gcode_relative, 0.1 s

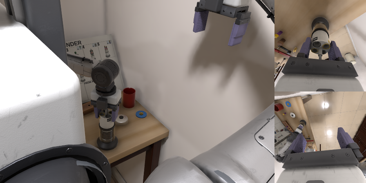R 527 39 507, 0 0 -100, 0 -100 0, 94. L 370 306 145, 0 0 -100, 61 -80 0, 52. Base. Camera 29 -279 692, 53 65 -55, 79 -61 5

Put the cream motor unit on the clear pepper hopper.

T2 G91 G1 X-0.4 Y-0.1 Z1.5 A0.0 B0.0 C0.0 S42.4
